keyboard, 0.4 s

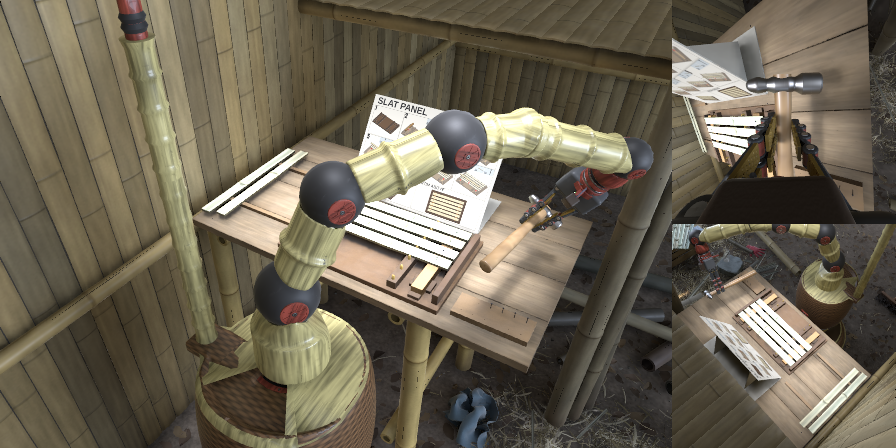R 469 787 1036, -40 84 37, 62 55 -57, 22. Base. Camera 1713, -1 61 80, 100 2 0

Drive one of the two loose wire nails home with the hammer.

> d47 f31 w20 k9 q5 l11 x21
